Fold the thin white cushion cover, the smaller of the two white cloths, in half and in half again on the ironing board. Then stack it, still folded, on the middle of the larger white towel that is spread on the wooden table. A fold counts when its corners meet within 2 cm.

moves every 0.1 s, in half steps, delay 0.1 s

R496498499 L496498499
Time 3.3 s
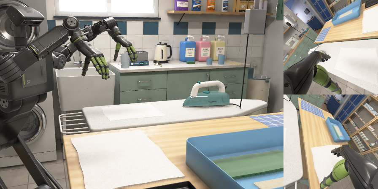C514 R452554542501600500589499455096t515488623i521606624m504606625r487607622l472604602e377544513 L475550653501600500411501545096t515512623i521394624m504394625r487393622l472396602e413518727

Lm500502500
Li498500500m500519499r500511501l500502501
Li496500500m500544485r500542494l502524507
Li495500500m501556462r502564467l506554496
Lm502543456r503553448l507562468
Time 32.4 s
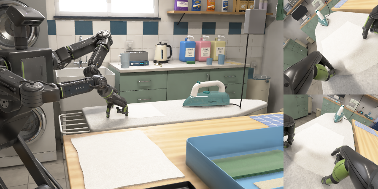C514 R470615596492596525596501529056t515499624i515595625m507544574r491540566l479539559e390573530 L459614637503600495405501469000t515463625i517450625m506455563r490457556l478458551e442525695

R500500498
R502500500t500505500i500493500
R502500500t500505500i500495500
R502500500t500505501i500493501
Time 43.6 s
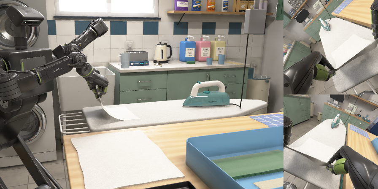C514 R450586581491596528595500531000t514539625i517552626m507545563r490543556l478542551e376560511 L435585625499600503405500469000t515463625i517450625m506455563r490457556l478458551e436508681

R535506511 L531508508498498500500
R552514516500498500500 L548516513
R563518520500498500500 L560520516498498498500
R567524523500496498500 L562526516498496498500e514534531
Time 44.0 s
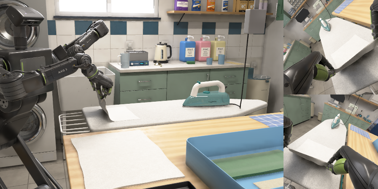C514 R457588583490596528595500532000t514539625i517552626m507545563r490543556l478542551e380561515 L441587626499600502405500468000t515463625i517450625m506455563r490457556l478458551e437511685

R565528523 L560530516e515538529
R559534520500498498500 L556534515498498498500
R555538519500498500500 L553538512496496497500
R552544516500498500500 L549544511
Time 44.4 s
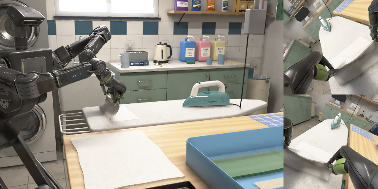C514 R471594588490595528594500535000t514539625i517552626m507545563r490543556l478542551e389563527 L455594630500600501406500466000t515463625i517450625m506455563r490457556l478458551e440518691

R548550515500498498500 L544552513498496498500
R540554514500498498500 L535554511
R530554512500498498500e518512546 L525552507498498498500
R519546508498498498500e512502533 L517542505496498499500
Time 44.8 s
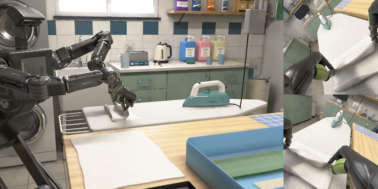C514 R482606591488595528593501537000t514539625i517552626m507545563r490543556l478542551e396568539 L466605632501600499407500464000t515463625i517450625m506455563r490457556l478458551e443525693

R510532502498498498500i504477489e508498522 L509530504t502476491i504522490
R502516500t503514494i502486494m500500503r500499502l500499501e504498511 L500516502t501486495i502512495m500501502r500501502l500501501
R496502497t502496499i499506500m500499506r500497504l501499503e500494498 L494502499500498498500t500503499i499493500m500500506r500501504l500501503e502496490
R493498497t502483499i499519500m500499510r500498508l501497506e497494493 L491498496t500515499i498479501m500503509r500503507l501503506
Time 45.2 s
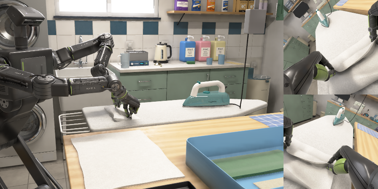C514 R486613593488595527592500538000t513539625i517552626m507545563r490543556l478542551e397567544 L469612633501600498407500463000t515463625i517450625m506455563r490457556l478459551e444529692

R491496496t501481499i498524500m500499508r500499507l501498507 Lt500517499i498476500m500501508r500502508l501502507
R491496496t500484500i499518500r500500505 L493496497t500515500m500501504
R492496498t500493500i500507499m500500502 L492496498t500506500i500493499m500500502r500500502
R492496498r500500502l500500501 L492496498m500499502r500500501l500500501
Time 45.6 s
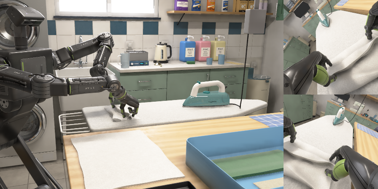C514 R484613592489596527592500538022t515522624i515573626m507543573r490540565l479539558e397567542 L467612633501600498407500462021t515478624i515427626m506457572r490460565l479461558e444528691

R490496498i500499500r500500501 L493496497i500501500r500500501
R491496496t500501500 L493496497
R493496497 L493496497
R492498498 L493496497
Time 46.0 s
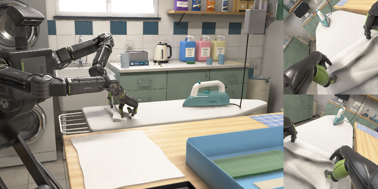C514 R483613592489596527593500538024t515520624i515574625m507543574r490540566l478539559e396567540 L466612632501600498407500462023t515480624i515426625m506456574r490460566l478461559e444528690

R492498498 L493496497
R493496497 L492498498
R493496497 L492498498
hold
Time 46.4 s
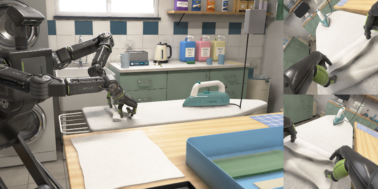C514 R482613591489596527593500538023t515521624i515573625m507543574r490540566l478539559e395567539 L465612632501600498407500462023t515480624i515426625m506456574r490460566l478461559e445527690

hold
hold
R499496496 L498496491504500491500
R500496492t500504500i500495500 L497494485508500481500t500495500i500505500
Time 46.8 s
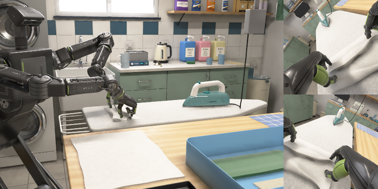C514 R482613591489596527593500538023t515521624i515573625m507543574r490540566l478539559e395567538 L465612632502600498407501462023t515480624i515426625m506456574r490460566l478461559e445527690

R501498494 L498496487505500485500
R503498496t500504500i500495500 L501498494i500505500
R504498503t500504500i500495500 L504498501t500496500i500505500
R504496503t500504500i500495500 L504498503t500496500i500505500
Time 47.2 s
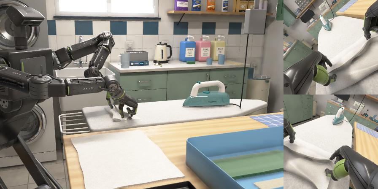C514 R483613590489595527593500538016t515525624i515568625m507543574r490540566l478539559e396567539 L466612630511599501408510462016t515475624i515431625m506456574r490460566l478461559e446527684

R502498502t500504500i500495500 L504498503t500496500i500505500
R502498500t500504500i500495500 L502496500t499496500i500506500
R502498500t499504500i500495500 L502496500t499496500i500505500
R502496500t500504500i501495500 L502496500t500496500i501506500
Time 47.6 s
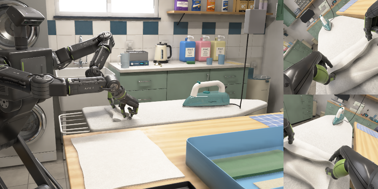C514 R484613591489596527592500538009t515529624i515562626m507543574r490540566l478539559e396567541 L467612630510599501408510462008t515470624i515438626m506456574r490460566l478461559e446527684

R502496500t500504500i501494500e504490509 L504494503500500502500t500496500i501506500
R502496502t500504500i500494500e506486509 L504494503499500504500t501496500i501506500
R502498502t500504500i500494500 L504494503499500506500t500496500i500506500
R504498503t500504500i501494500 L504494501497500506500t500495500i501506500
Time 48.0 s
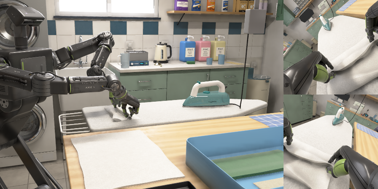C514 R485613591488596527592500538000t515534624i516556626m507543574r490540566l478539559e397565542 L468611631508600501408508462000t515466624i516444626m506456574r490460566l478461559e445526686

R504496503t500504500i501494499 L504494501497500506500t500495500i501506499
R502498500t500504500i501494498 L504494501499500506500t500495500i501507498
Rt500505500 L502496500499500506500t500494500
Rt500507500 L500496500497500506500i500502500
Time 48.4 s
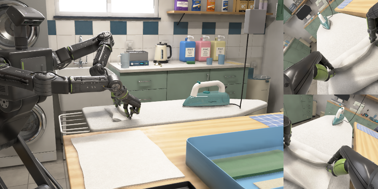C514 R487613591489596527592500538000t515536625i517551625m507543574r490540566l478539559e398565545 L469610631504600499407503462000t515463625i517448626m506456574r490460566l478461559e445526689

Rt501512497i502491497r500500499 Lt501489497i502510497m500500499r500500499
Rt502521493i503483493m500500497r500500497l501501498 L496498499t502482493i503518493m500500497r500500497l501499498
Rt502527489i504477489 Lt503476490i505524489
Rm500500497r500500497l501501497 Li503523489m500500497r500500497l501499497
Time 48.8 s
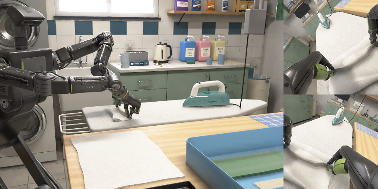C514 R487613592489596527592500538000t515536626i518550625m507543572r490540564l479539558e398565545 L469610631502600498407501462000t515463626i518449626m506456573r490460564l479461558e444526690

Rt502526490m500500497r500500497 Lt502475490m500500497r500500497
Rm500500497l500500498 Lm500500497l500500498
Rm500500497r500500497l500500498 Lm500500497r500500497l500500498
Rm500500497l500500498 Lm500500497l500500498
Rm500500497r500501497l500501498 Lm500500497r500499497l500499498
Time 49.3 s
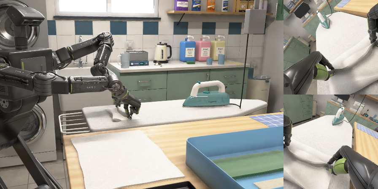C514 R487613591489596527592500538000t515537626i517550625m507544568r490540561l479540555e398565545 L469610631502600498407501462000t514462625i518449626m506456568r490460561l479460555e444526690

Rm500500497r500501497l500501498 Lm500500497r500499497l500499498
Rm500500497l500501498 Lm500500497l500499498
Rm500501498r500501498l500501498 Lr500499498l500499498
R496494499 L498494500m500499498
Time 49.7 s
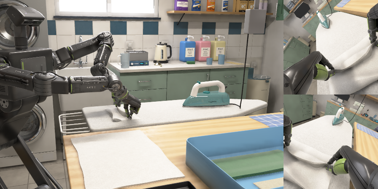C514 R487613591489596527592500538000t515537626i517550625m507544564r490541558l478541553e398565545 L469610631502600498407501462000t514462625i518449625m506456565r490459558l478459553e444526690

R494480499m500501499r499501499 L496482501l500499499
R492464498r499501499 L492466500502500502500r499499499
R484446497 L484450499
R477436492 L476438499504500501500r499499499
